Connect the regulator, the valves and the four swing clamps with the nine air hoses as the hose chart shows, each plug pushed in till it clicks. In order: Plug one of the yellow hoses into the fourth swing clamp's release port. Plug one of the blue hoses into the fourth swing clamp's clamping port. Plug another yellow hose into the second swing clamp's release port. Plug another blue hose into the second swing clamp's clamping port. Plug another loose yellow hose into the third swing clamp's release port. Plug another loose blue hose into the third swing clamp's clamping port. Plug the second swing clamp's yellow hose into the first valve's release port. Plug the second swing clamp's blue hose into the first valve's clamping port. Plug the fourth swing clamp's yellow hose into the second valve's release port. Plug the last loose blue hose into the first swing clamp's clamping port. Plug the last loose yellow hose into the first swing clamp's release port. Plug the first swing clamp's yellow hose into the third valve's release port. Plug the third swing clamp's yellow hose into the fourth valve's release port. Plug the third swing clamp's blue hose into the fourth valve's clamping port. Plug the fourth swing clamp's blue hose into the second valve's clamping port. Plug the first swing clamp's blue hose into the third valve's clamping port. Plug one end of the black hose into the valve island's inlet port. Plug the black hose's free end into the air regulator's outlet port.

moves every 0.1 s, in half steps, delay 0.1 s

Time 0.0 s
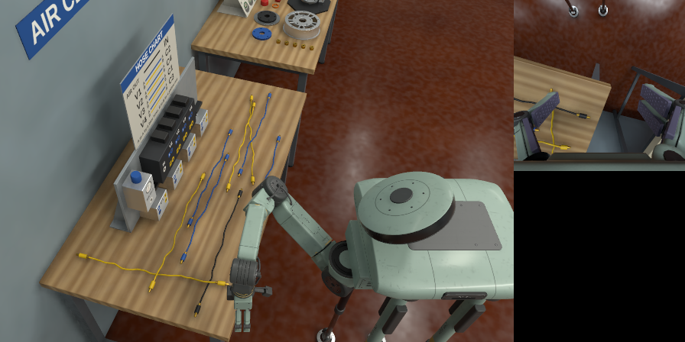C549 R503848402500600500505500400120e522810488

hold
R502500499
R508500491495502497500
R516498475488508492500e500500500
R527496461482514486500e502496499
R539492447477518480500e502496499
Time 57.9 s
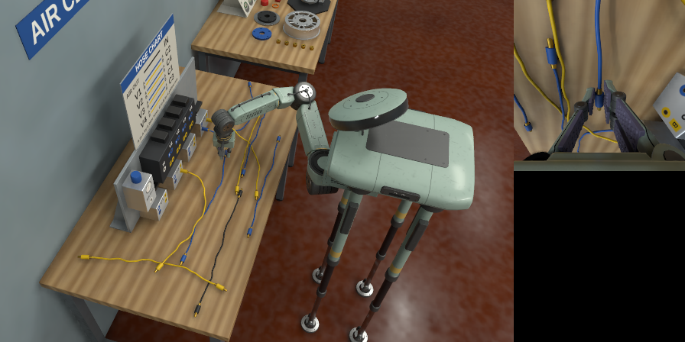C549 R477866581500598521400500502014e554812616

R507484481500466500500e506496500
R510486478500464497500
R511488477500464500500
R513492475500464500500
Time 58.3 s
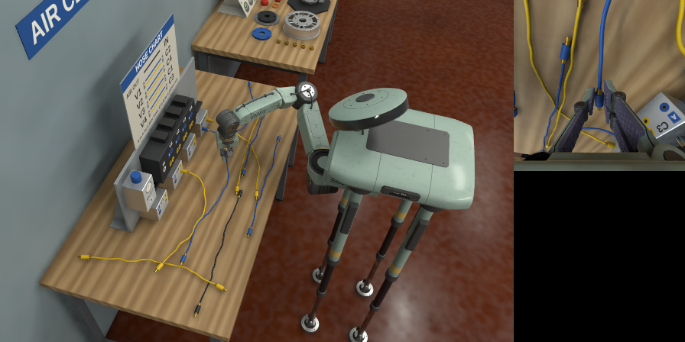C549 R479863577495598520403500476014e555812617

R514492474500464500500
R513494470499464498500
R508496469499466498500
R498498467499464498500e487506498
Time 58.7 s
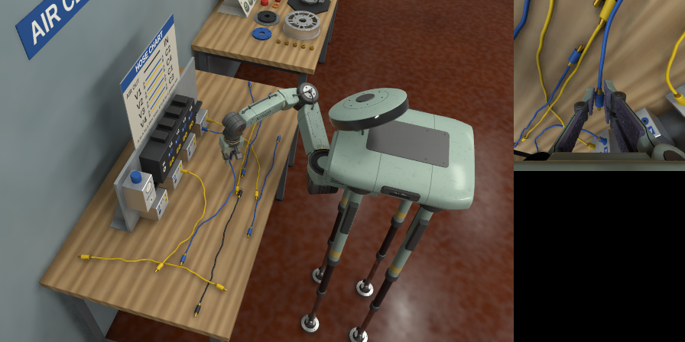C549 R482861571490598518413500451014e556814618

R491500465500464500500
R484500464500464500500
R477500465500464500500
R471500467500464500500
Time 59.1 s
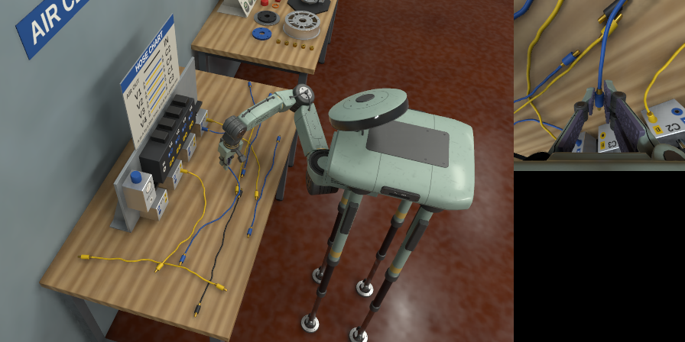C549 R479861563486598515429500429014e552816617

R467502465498464501500
R463502464498464501500
R456502462500466500500e456502483
R446502457500466500500
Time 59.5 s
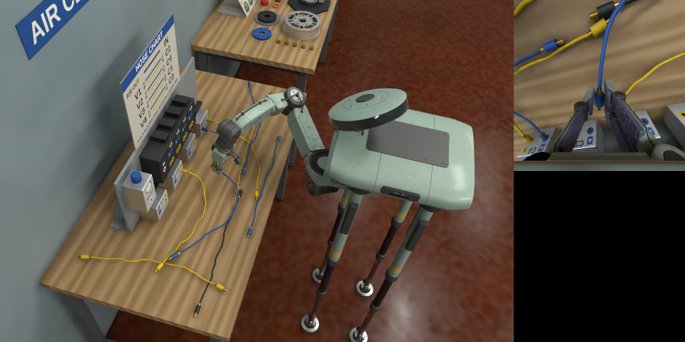C549 R472862556482598510451500413014e543819616

R438504451500464500500
R427514450498470501500
R421524455498480501500
R430528469500488503500
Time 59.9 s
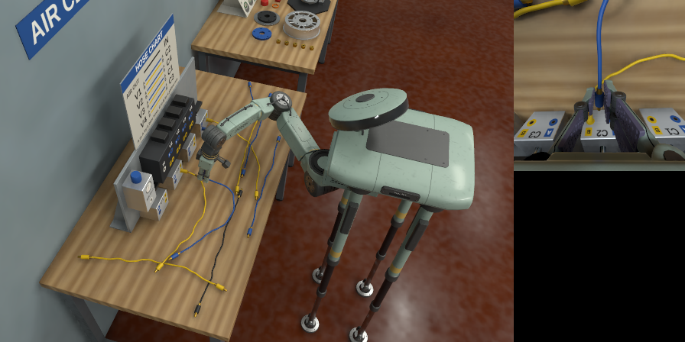C549 R457864546481598505472500404014e530821610

R444528482e463510476
R463522495e478506484
R479514500e491502492
R490508501e495504497
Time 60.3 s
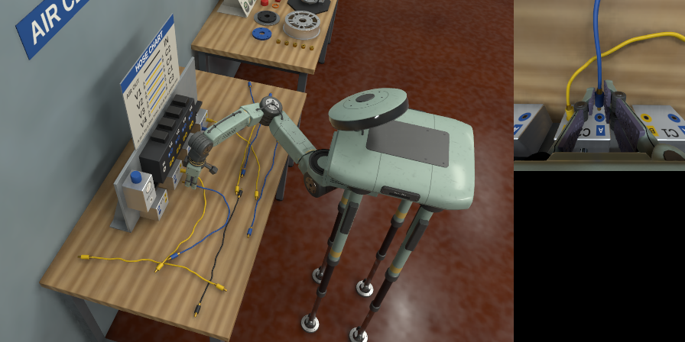C549 R446869543480598505476500403014e520824604

R494504500
R497502500
hold
hold
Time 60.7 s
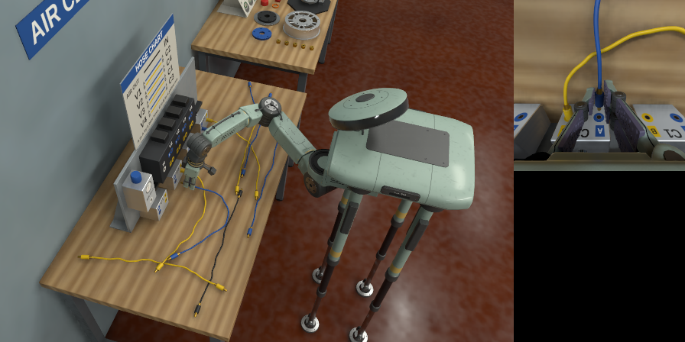C549 R445870543480598505476500403014e519824604

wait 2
R491500502
R484500506502500499500
R481500506
R481498503
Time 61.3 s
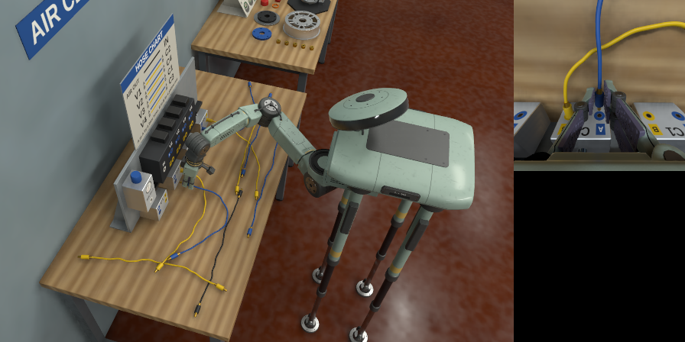C549 R444870543480598505476500403014e519824603

R484498503
R486500505
R487500503
R486500502
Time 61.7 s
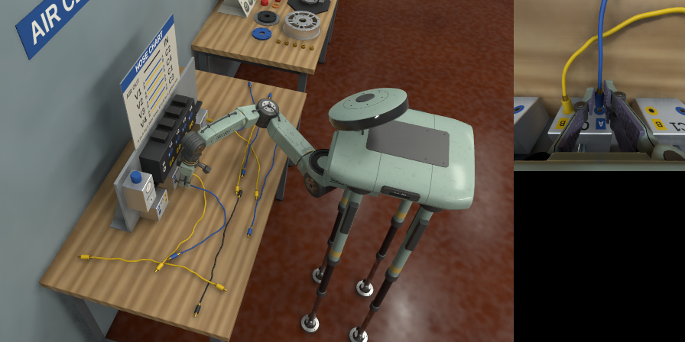C549 R440870544481598505476500403014e517825602

R483500505
R481500506
R483500505
R480500504
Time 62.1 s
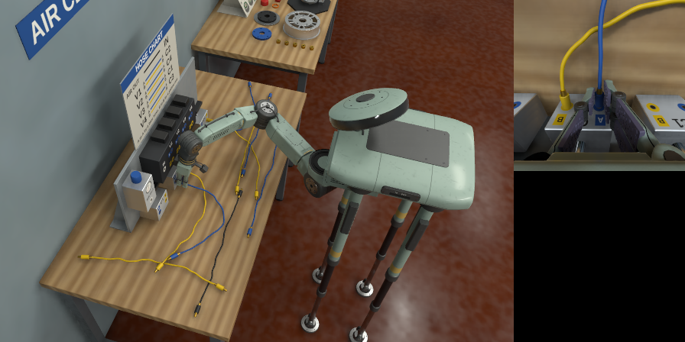C549 R437870545481598505476500403014e515825600

hold
R487502503
hold
hold
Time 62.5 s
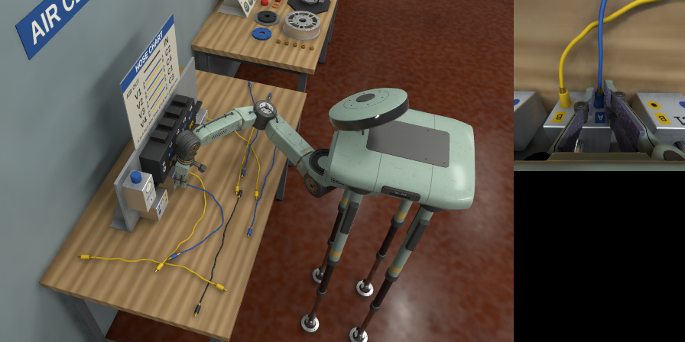C549 R436870545482598505476501403015e514825600

R496500501
R501500502e507496505
R503500500e507496505
Re504496502
hold
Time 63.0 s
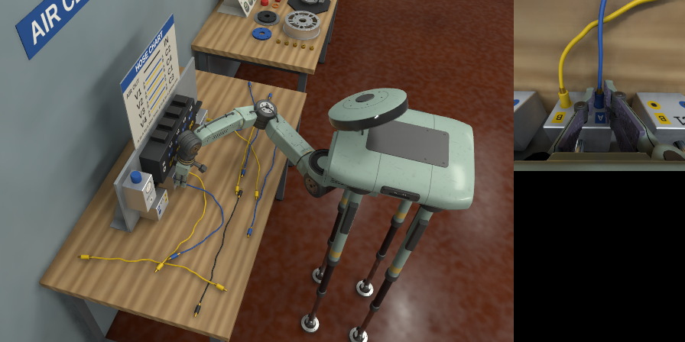C549 R436870545480598505476500403015e515825600

hold
R501500502499500498512
hold
hold
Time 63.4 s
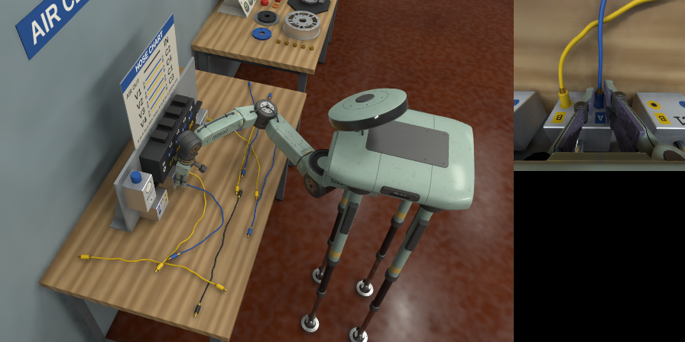C549 R436870545480598505476500403015e515825600

hold
hold
hold
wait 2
R509478498501500502494
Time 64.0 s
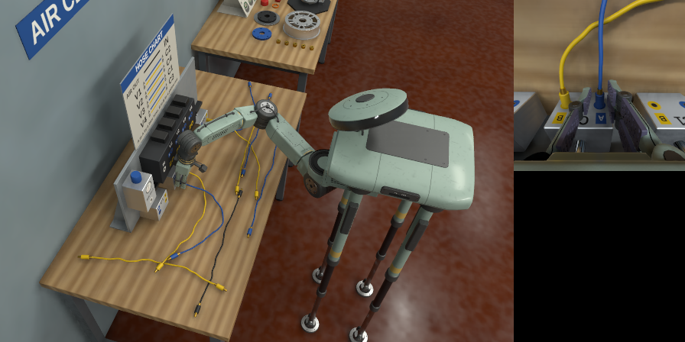C549 R436870545481598505476500403027e516825600

R520456496
R538450498500496500500
R548462503499488498500e530480519
R546482504500478500500
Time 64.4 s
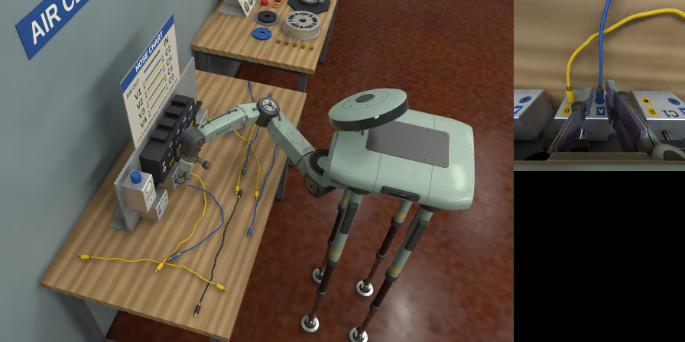C549 R441863544480598505477500403021e518822601

R541494504500468500500
R535502504500462497500
R532504503500462497500
R532504503499462498500
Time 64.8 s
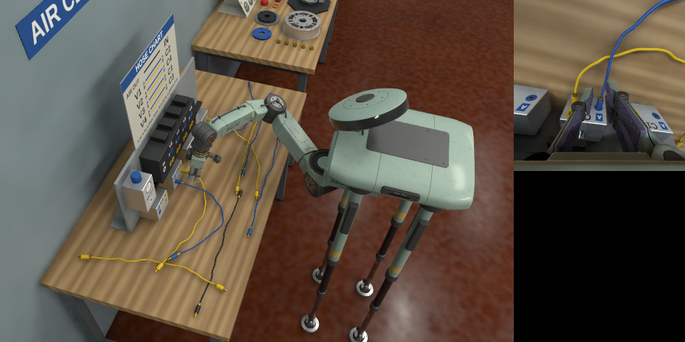C549 R450860545479598500499500400021e524823607

R532504503500462500500e523516520
R532504503500464500500
R533504501500462500500
R532504503499462498500
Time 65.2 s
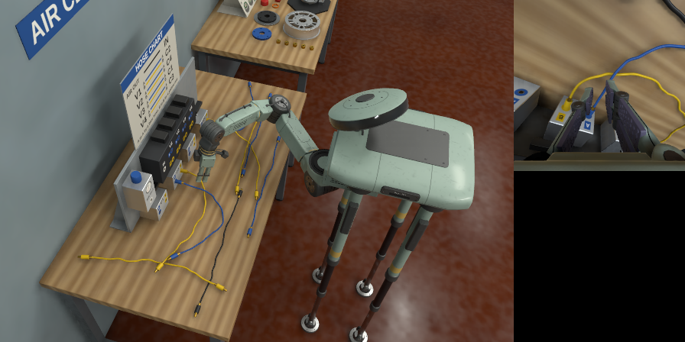C549 R457861546480598495527500404021e530827611

R532504503499462498500
R532504503500464500500
R532506503502462499500e520514514
R532504503502462499500e518512511
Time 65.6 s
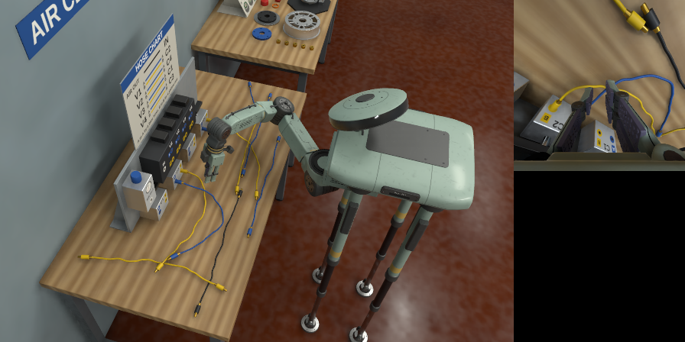C549 R464862546482598489553500415021e534833615

R532504503500464500500
R532504503499464498500
R531504505499462498500e512520508
R532504503502462499500e526492512
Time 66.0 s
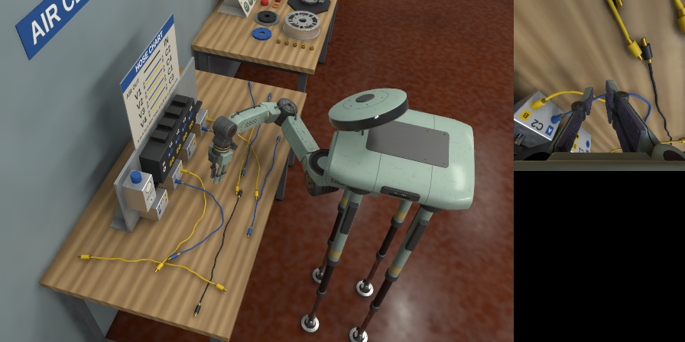C549 R471863547486598484575500433021e537837617

R534504502500462500500e528488510
R534504502499462498500e521502508
R532504503499462498500e514512507
R534504505500462500500e522496507
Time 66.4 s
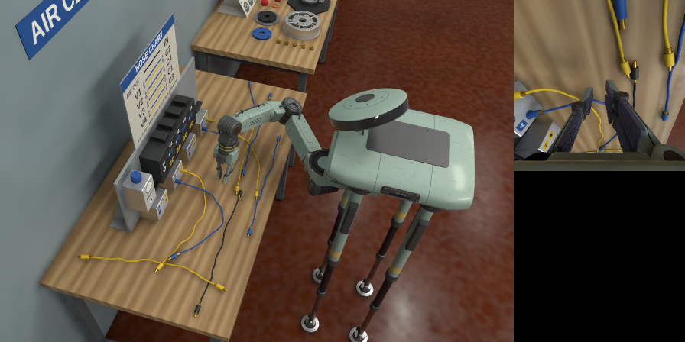C549 R478864547491598481590500457021e543837619

R534504505500464500500e525488507
R537504505502464499500e521500508
R537504505500466500500e521498506
R534504505500476500500e527490506
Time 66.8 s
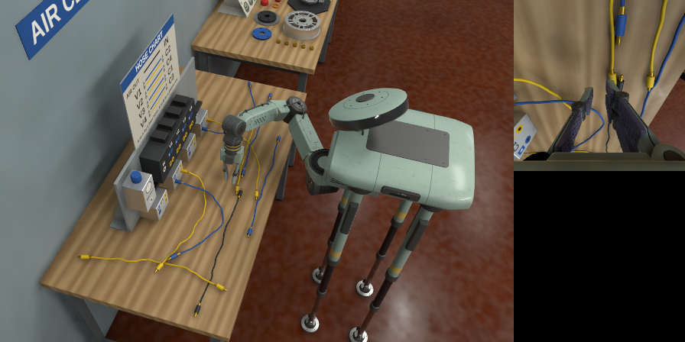C549 R486864548497598480599500484021e547837621

R527504503499490498500e525486504
R517502501e515492502
R508500501e506498500
R503500500500500500500e503498500
